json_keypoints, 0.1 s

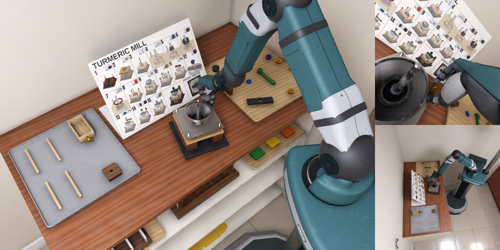R 280 -476 102, 0 0 -100, 40 -92 0, 16, tips 13 24 124, 18 67 126, 7 44 71. Base. Camera 430 361 1029, -6 -62 -78, -99 11 -1
{"arm": {"points": [280.5, -475.6, 221.8, 273.2, -458.9, 101.8, 287.5, -492.2, 101.8], "thumb": [13.0, 24.5, 124.0], "index": [17.6, 67.2, 125.7], "middle": [6.7, 44.2, 70.6]}, "base": [0.0, 0.0, 0.000]}

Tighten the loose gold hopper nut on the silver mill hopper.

{"arm": {"points": [280.9, -475.7, 221.9, 275.0, -463.0, 101.9, 285.9, -488.5, 101.9], "thumb": [-2.0, 31.5, 124.0], "index": [31.6, 60.2, 125.8], "middle": [6.7, 44.1, 70.2]}}
